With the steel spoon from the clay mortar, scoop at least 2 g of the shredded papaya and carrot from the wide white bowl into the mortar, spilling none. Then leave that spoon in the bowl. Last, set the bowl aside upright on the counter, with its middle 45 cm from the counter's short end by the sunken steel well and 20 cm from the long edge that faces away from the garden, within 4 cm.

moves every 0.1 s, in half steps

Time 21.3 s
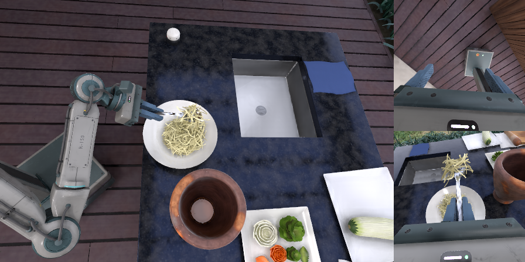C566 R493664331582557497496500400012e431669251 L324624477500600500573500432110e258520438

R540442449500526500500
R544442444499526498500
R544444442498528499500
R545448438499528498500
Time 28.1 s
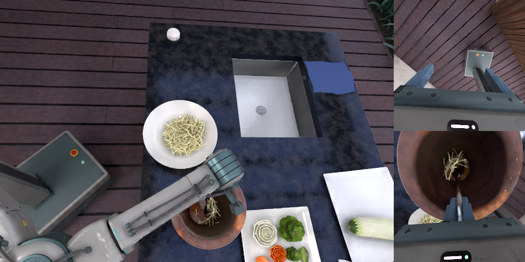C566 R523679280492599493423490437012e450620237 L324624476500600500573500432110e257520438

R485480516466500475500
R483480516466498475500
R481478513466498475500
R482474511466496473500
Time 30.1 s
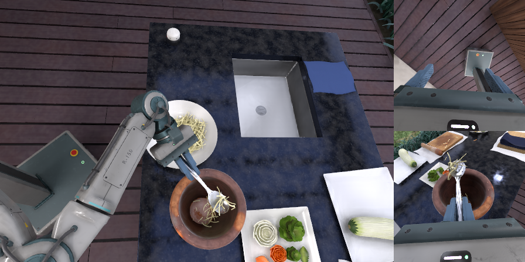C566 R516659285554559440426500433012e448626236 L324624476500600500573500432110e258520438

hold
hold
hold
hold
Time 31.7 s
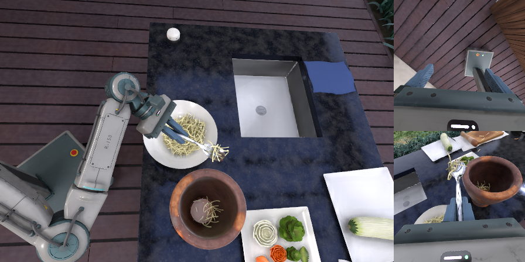C566 R508661313574559467460500408012e443655248 L324624477500600500573500432110e258520438

R451544582501474502500
R451554575501478504500
R451562569503482505500
R454570564502484507500
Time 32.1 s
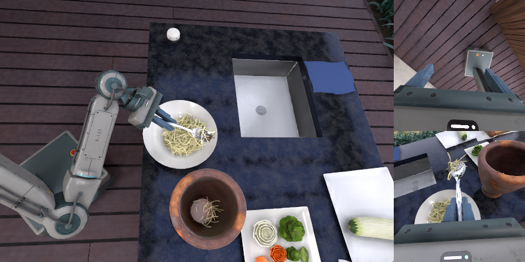C566 R500672327575562478472500404012e432675261 L324624477500600500573500432110e258520438

R456576558502486507500
R461580553502488509500
R466586546504492509500
R472592540504494509500
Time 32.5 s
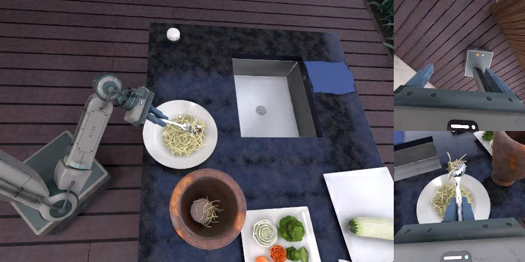C566 R494686336573566484478500402012e418690272 L324624477500600500573500432110e258520438

R475594534504496509500
R479594529504496509500
R483590524502498509500
R489582518502498507500
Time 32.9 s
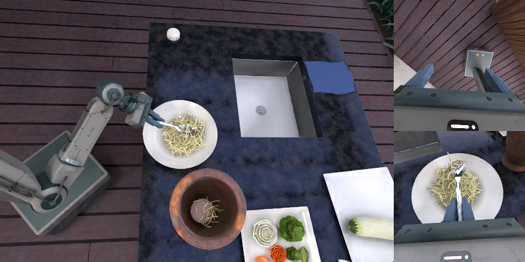C566 R490703342570570486480500402012e406697278 L324624477500600500573500432110e258520438

R490574512
R494562507501500504500
R494552505
R498538501
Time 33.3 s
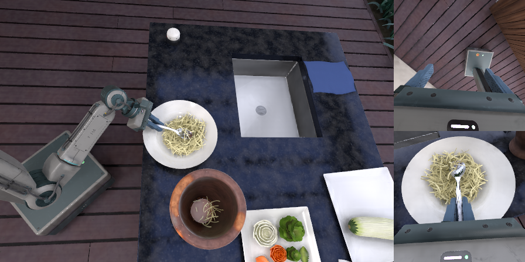C566 R490715343568572486480499402012e400699281 L324624477500600500573500432110e258520438

R498528501
R498518499
R498510499502500501524
hold
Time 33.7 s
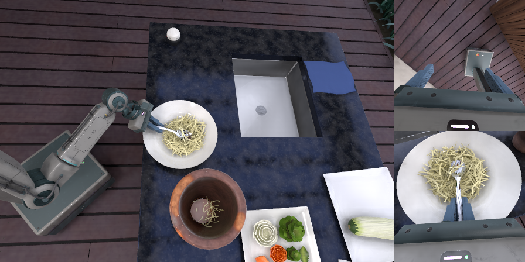C566 R489718344568572487481500402012e399700281 L324624477500600500573500432110e258520438

hold
hold
hold
R499498498
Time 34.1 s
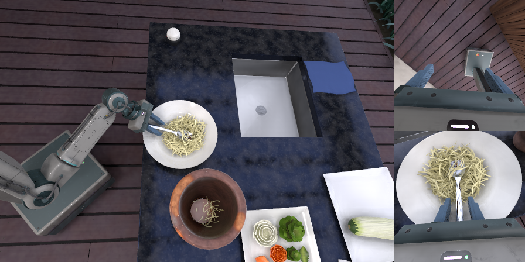C566 R489718344568572487480500402036e399700281 L324624477500600500573500432110e258520438

hold
hold
hold
hold
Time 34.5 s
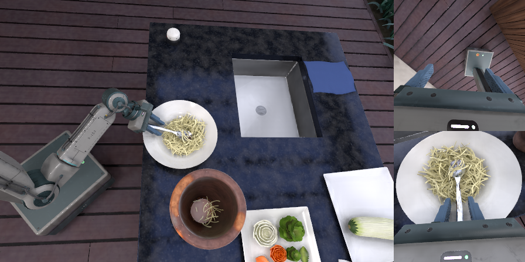C566 R489718343568572487480500402036e399700281 L324624477500600500573500432110e258520438

R501500498
hold
hold
R501498498
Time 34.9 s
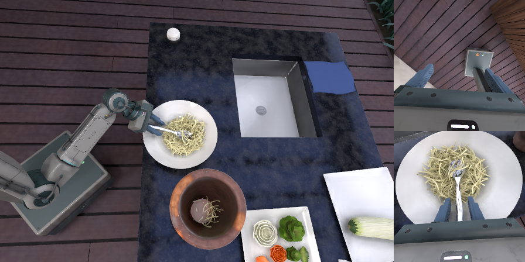C566 R490719343568573487480500402036e399700281 L324624477500600500573500432110e258520438

hold
hold
hold
hold
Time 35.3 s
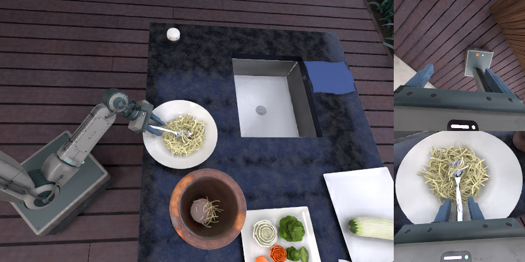C566 R490719343568572487480500402036e399700281 L324624477500600500573500432110e258520438

hold
hold
hold
hold
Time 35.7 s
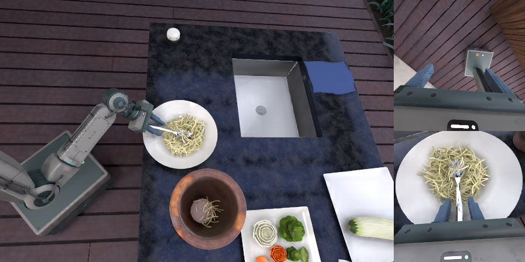C566 R490719343568572487480500402036e399700281 L324624477500600500573500432110e258520438

hold
R494486498
R490474497502502499500
R481456494509504496500
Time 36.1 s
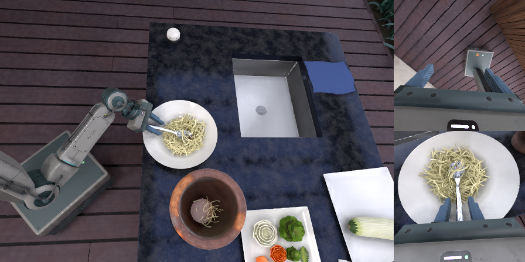C566 R489716343568572487480501402036e399700281 L324624477500600500573500432110e258520438

R473444492516508494500
R466444488526512491500
R467450484532514489500
R471466479536516490500
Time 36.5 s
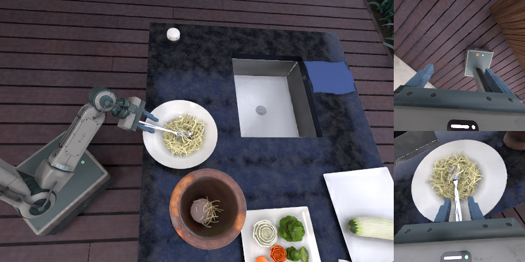C566 R483707341571570493474518405036e398698274 L323624477500600500573500432110e258520438

R475480478538518490500
R478494477540518491500
R478500477542516492500
R478502477542516492500
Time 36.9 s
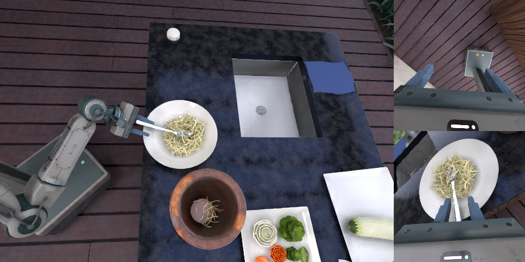C566 R479706338574567503466542416036e397694261 L324624477500600500573500432110e258520438

R478502477542516492500
R477502479542516493500
R479504479543514494500
R479506479543514494500
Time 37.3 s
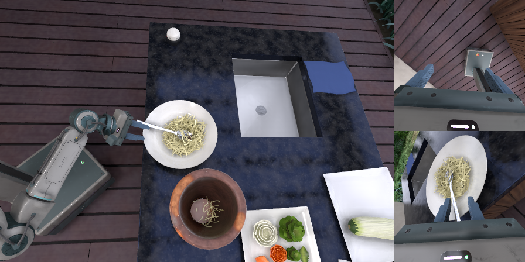C566 R476707334578562512460563433036e394688248 L324624477500600500573500432110e258520438

R479506479543512494500
R481508480543512496500
R481510480543512496500
R483514480543512496500
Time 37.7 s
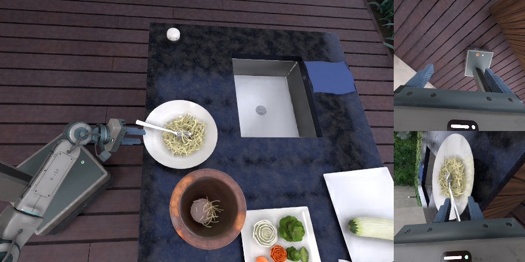C566 R473709331581555522458579456036e391680237 L324624477500600500573500432110e258520438

R483516480543512496500
R487518480540512497500
R489516482536512498500
R492512485526508497500
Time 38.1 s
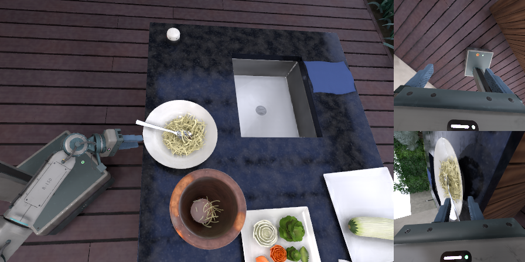C566 R471712327583548528457588479036e387676231 L324624477500600500573500432110e258520438

R495508490518506497500
R496504493
hold
hold
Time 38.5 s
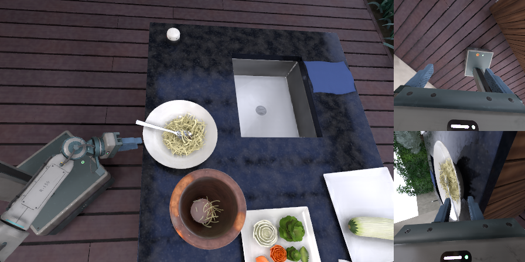C566 R470713326584545529457589485036e385675230 L324624477500600500573500432110e258520438

hold
hold
hold
hold
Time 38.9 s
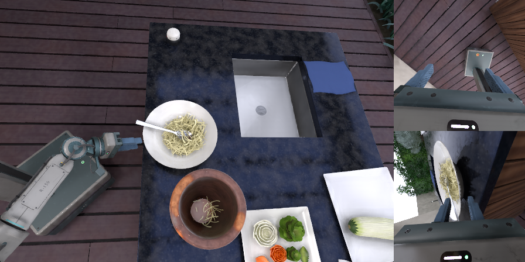C566 R470713326584545529457589485036e385675230 L324624477500600500573500432110e258520438

hold
hold
R504500501
R508502502502500501500
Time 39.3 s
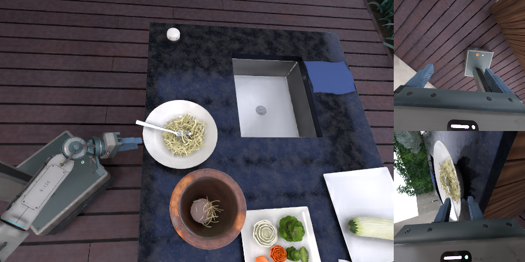C566 R470713327584545529458589485036e385675230 L324624477500600500573500432110e258520438

R517508505
R523512507
R534518512
R540520514
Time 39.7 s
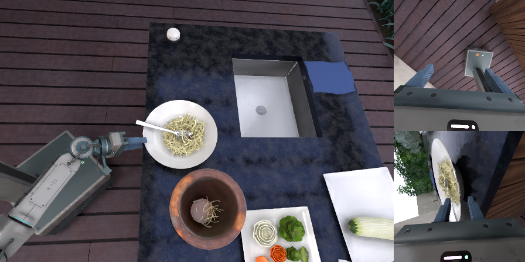C566 R475716328584545529457589485036e387677233 L324624477500600500573500432110e258520438

R544522515
R544522515
R540520512
R535516510
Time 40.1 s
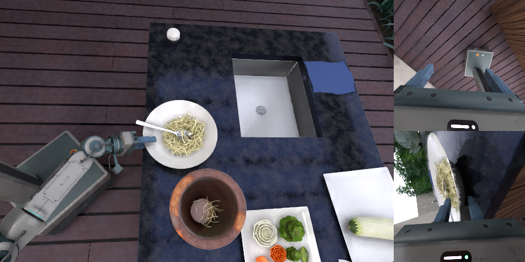C566 R483720331584545529457589485036e390681238 L324624477500600500573500432110e258520438

R523512507
R513508504
R506502502
hold
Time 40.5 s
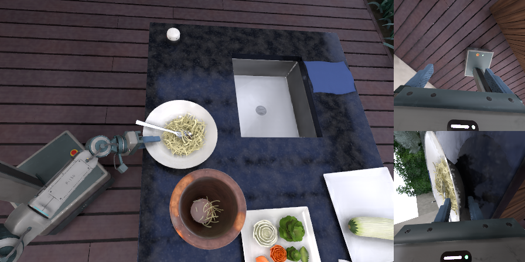C566 R486722332584545529457589485036e391683241 L324624477500600500573500432110e258520438

hold
R499498498500500500464
hold
hold
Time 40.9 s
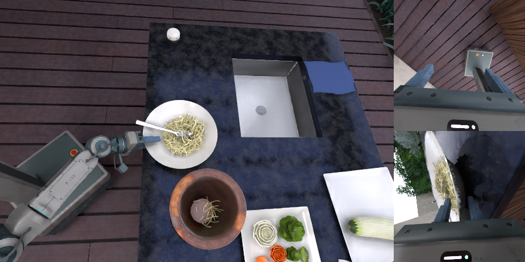C566 R486722332584545529457589485036e391683241 L324624477500600500573500432110e258520438

hold
hold
hold
hold
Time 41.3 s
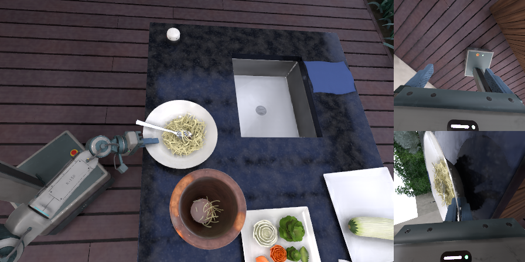C566 R486722332584546529456589485007e392683241 L324624477500600500573500432110e258520438

hold
hold
hold
hold
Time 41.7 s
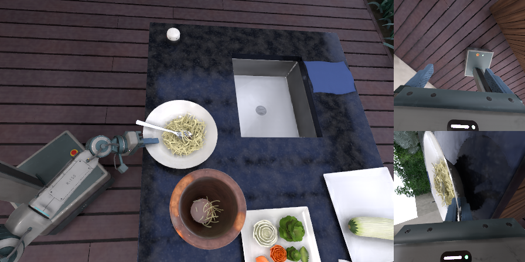C566 R486722332584547529456588485007e392683240 L324624477500600500573500432110e258520438

R500492500
R499488502
R500480506
R501472511502500494500
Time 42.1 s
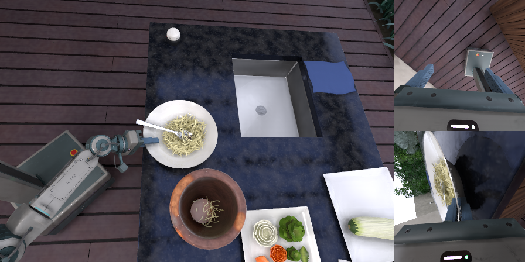C566 R486721332583548528455588484007e392683241 L324624477500600500573500432110e258520438

R504464522
R507458533503498490500
R509456548
R510458559504498487500
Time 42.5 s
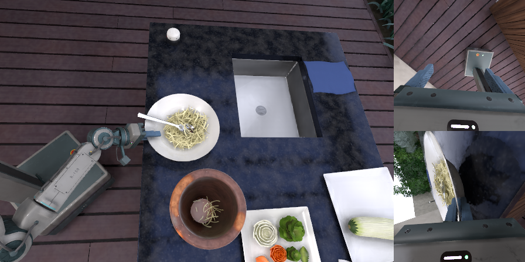C566 R488716339583548529455587483007e394685244 L324624476500600500573500432110e258520438

R512466572506498485500
R516474580506498485500
R517482584
R519484585503498490500
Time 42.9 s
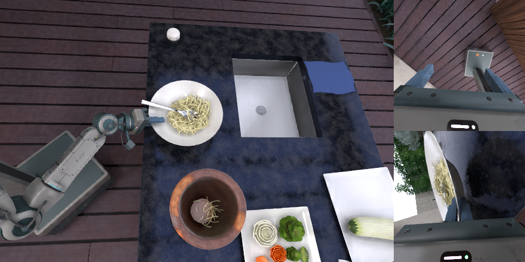C566 R491714353584546530457589484007e392694260 L324624477500600500573500432110e258520438

R517488584
R518492582505498491500
R517496578505498491500
R516502573
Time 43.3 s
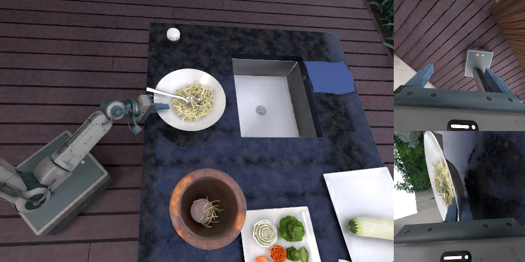C566 R495715368583545532458589483007e392701279 L324624477500600500573500432110e257520438

R512508564504498493500
R510514553504498493500
R506516537
R504518522
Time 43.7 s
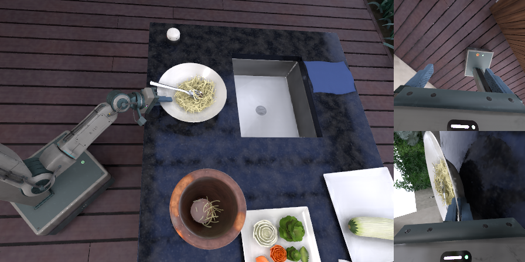C566 R497719377583545533458589483007e391703291 L324624477500600500573500432110e257520438

R501514511
R499510504
R498502499
hold
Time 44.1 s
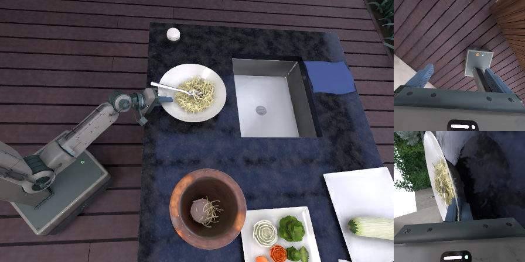C566 R497722378583545533458589483007e391703293 L324624477500600500573500432110e257520438

R497494497
hold
hold
hold
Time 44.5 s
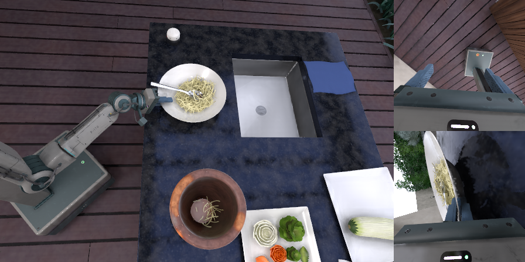C566 R497722378583544533459590484007e390703293 L324624477500600500573500432110e257520438

R499496498500500500529
hold
hold
hold
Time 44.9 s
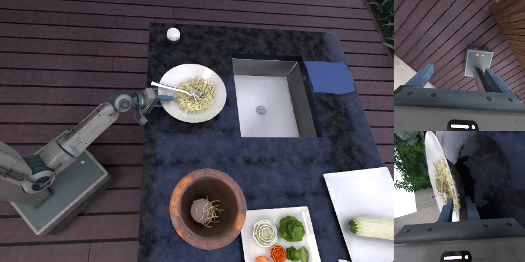C566 R497722378583545533458589483035e391703293 L324624477500600500573500432110e257520438

hold
hold
R499498498
R493494496
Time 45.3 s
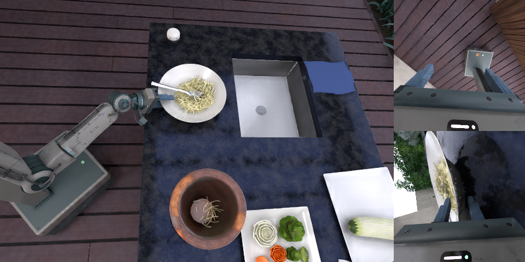C566 R497722378583544533459590484036e391703293 L324624477500600500573500432110e258520438

R484488491
R473480486
R461470482
R450462479499500502500
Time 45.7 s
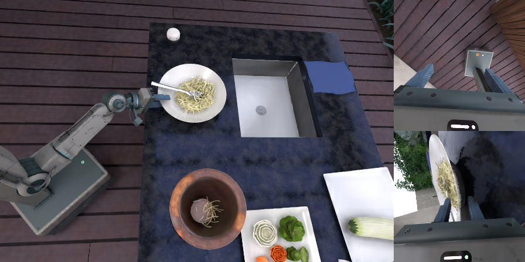C566 R492718376583544533459590483036e388704291 L324624477500600500573500432110e258520438

R442454477
R441450474
R443446475
R445442475
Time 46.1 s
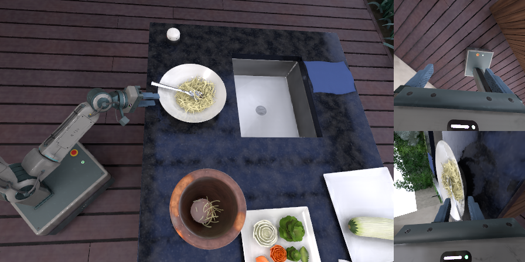C566 R482710372583545533458589483036e381704286 L323624477500600500573500432110e258520438

R450442479
R456446481
R467454486
R476468489
